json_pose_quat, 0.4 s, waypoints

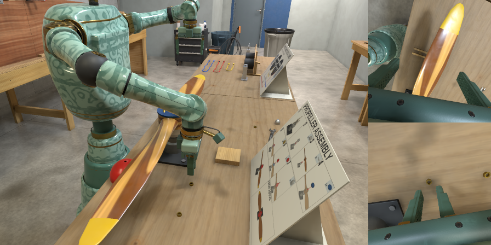R 544 -377 929, 0 0 -100, 6 -100 0, 26. L 390 259 1169, 0 0 -100, 99 13 0, 110. Base. Camera 686 -1049 1433, -22 87 -44, 97 24 0
{"right": {"position": [0.544, -0.377, 0.929], "rotation": [0.001, -0.999, -0.032, 0.000], "gripper": 0.026}, "left": {"position": [0.390, 0.259, 1.169], "rotation": [0.001, -0.661, -0.750, 0.000], "gripper": 0.110}, "base": [0.000, 0.000, 0.000]}

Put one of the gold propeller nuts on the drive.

{"right": {"position": [0.545, -0.375, 0.873]}}
